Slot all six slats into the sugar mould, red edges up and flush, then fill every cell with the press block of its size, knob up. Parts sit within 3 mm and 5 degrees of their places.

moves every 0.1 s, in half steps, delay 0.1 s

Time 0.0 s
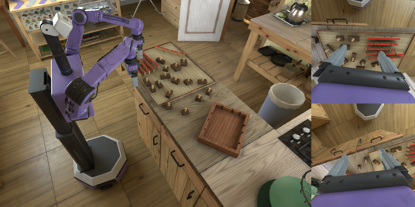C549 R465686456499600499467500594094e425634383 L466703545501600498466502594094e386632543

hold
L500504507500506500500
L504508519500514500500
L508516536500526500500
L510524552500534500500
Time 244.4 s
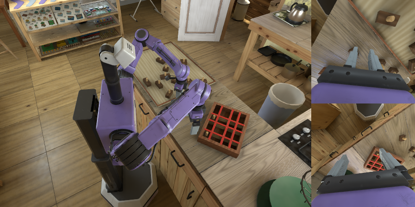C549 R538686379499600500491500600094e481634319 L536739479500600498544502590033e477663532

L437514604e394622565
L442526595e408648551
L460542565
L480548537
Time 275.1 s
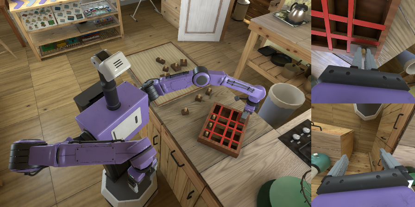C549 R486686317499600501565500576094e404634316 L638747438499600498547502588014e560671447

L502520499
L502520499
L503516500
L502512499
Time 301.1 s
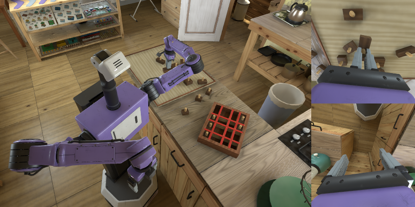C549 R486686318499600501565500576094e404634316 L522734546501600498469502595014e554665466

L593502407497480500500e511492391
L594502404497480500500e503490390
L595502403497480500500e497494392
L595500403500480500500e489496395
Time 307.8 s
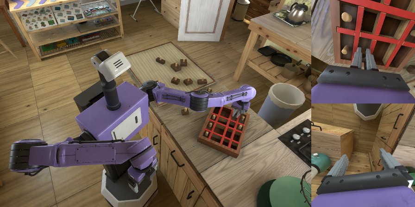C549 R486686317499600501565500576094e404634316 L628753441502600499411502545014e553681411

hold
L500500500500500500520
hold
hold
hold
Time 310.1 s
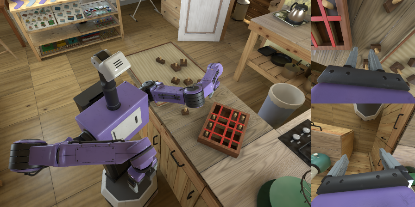C549 R486686317499600501565500576094e404634316 L584739477502600498423503564034e545667407

L395500580501514502500e523500535
L396500579501514502500e526500543
L398502580501514502500e529502555
L397502583501514502500e532504563
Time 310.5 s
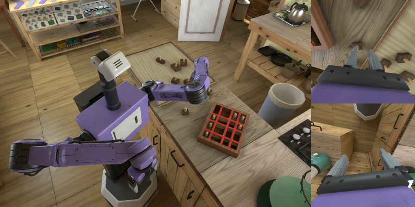C549 R486686317499600501565500576094e404634316 L566739491502600498429503571034e548666413

L394502583500514500500e533504574
L395500580500514500500e531504581
L394500575501514502500e527504586
L393500571501514502500e524506589
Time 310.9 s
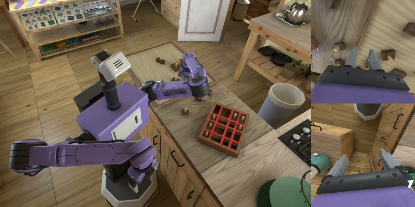C549 R486686317499600501565500576094e404634316 L551739503502600498435503576034e554666425

L388502563501514502500e519506589
L380502556501514502500e515510593
L377500548501514502500e510510593
L374498543503514500500e504512598
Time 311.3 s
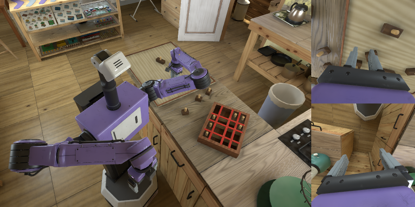C549 R486686317499600501565500576094e404634316 L529739517502600497442503582034e558667441

L376508539503514500500e499516602
L385520535501512502500e494522602
L420536522501508502500
L459544512
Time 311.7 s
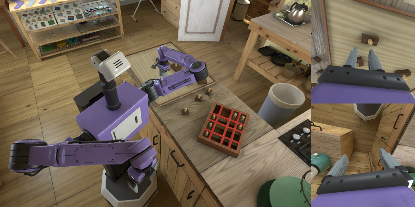C549 R486686317499600501565500576094e404634316 L508740524502600498449503586034e558669458

L487536502
hold
hold
hold
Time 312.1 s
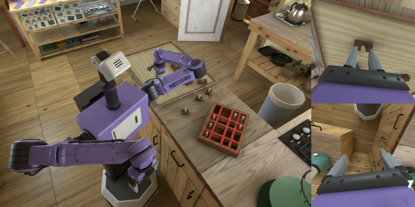C549 R486686318499600501565500576094e404634316 L503746525502600498451503587034e557671464

hold
hold
hold
hold
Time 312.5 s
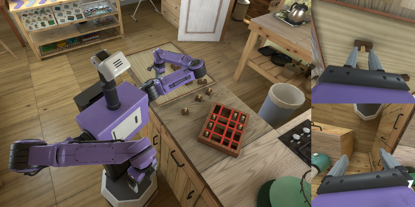C549 R486686318499600501565500576094e404634316 L503746525501600498451502587034e557671464

L500500500
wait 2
L501506502
L503512500
L504522502
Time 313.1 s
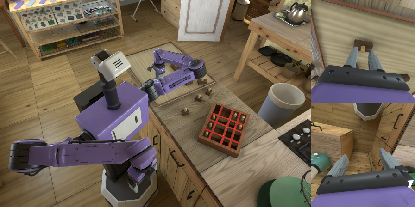C549 R486686317499600501565500576094e404634316 L503747526501600498451502587034e557671464

L504528502
L505530504
L507530503
L505526504
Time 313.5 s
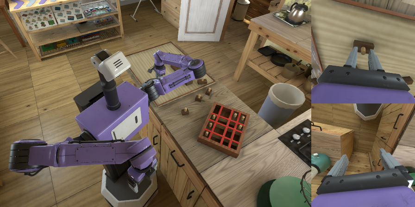C549 R486686317499600501565500576094e404634316 L504752526501600498451502587034e557672465

L504520502
L501512502500500500500
hold
hold
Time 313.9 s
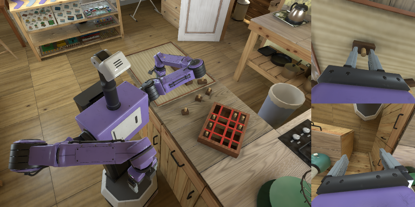C549 R486686317499600501565500576094e404634316 L505755526501600498451502587034e557672466

hold
L500498500500500500494
hold
L500500500500500500494
L500500500
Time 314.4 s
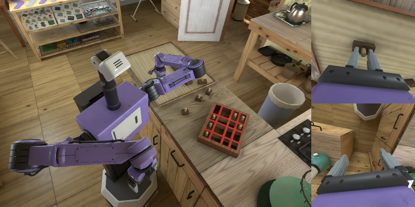C549 R486686317499600501565500576094e404634316 L505755526501600498451502587028e557672466

L500500500500500500494
hold
L500500500500500500494
hold
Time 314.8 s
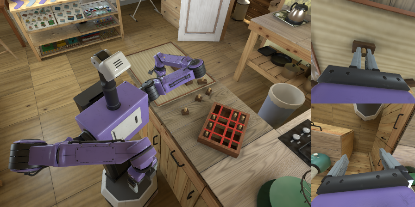C549 R486686317499600501565500576094e404634316 L505755526501600498451502587017e557672466

L500500500500500500495
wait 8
L498476501
L498450501e502494486
L500412500e501486474
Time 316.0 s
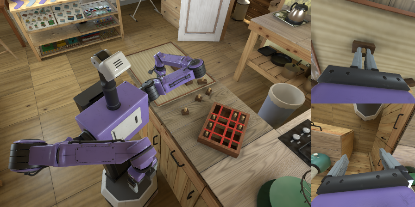C549 R486686318499600501565500576094e404634316 L505754526501600498451502587014e557672466

L508392497e501480467
L530396486500506500500e500474448
L553416474500510500500e503476429
L580450460500516500500e504482409
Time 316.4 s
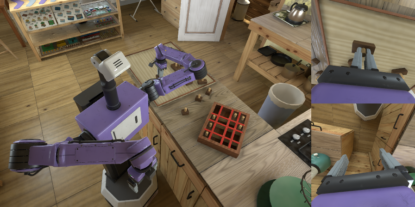C549 R486686318499600501565500576094e404634316 L507736525501600498452502588014e558669460

L600474451498518501500e502488396
L611492445497520500500e498494394
L614498443499520498500e491496394
L615498440499520498500e485498400
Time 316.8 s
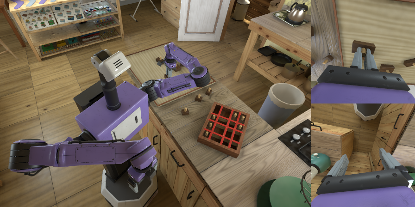C549 R486686317499600501565500576094e404634316 L524731518500600498461502592014e558667443

L614498439499520498500e480498403
L613500434499522498500e476498411
L611502431499522498500e472500417
L603502424499522498500e468500420
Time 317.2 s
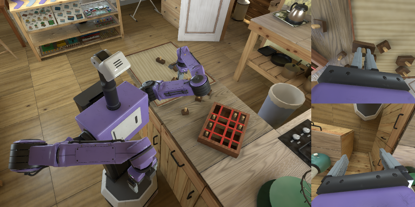C549 R486686317499600501565500576094e404634316 L541731508500600498471502596014e555667426

L593502414499522498500e462502419
L586502404499522498500e456502418
L582500398500522500500e450502420
L578500393498522501500e448502427
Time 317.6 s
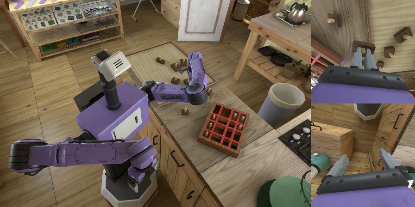C549 R486686318499600501565500576094e404634316 L559732492500600498486502599014e549668412

L577498391498522501500e447502432
L576500389497522500500e449502443
L577502391499522498500e452504450
L577502391499522498500e458504459
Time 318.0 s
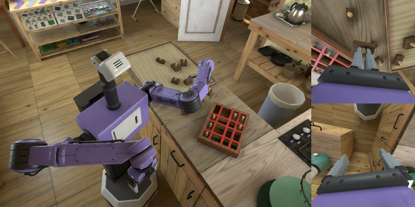C549 R486686317499600501565500576094e404634316 L572732474499600498499502600014e540668399

L578502393499522498500e464504467
L577500394497522500500e471504474
L577502394497522500500e479504481
L576500397499522498500e485504486
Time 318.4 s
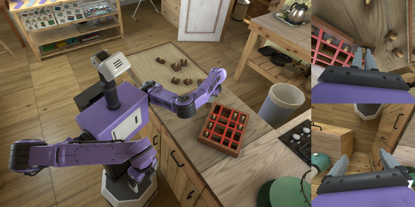C549 R486686317499600501565500576094e404634316 L585732456499600498512502599014e533669393

L577500394499522498500e490506490
L574500393499522498500e495506493
L574500391499522498500e500506497
L574498391499522498500e507506503
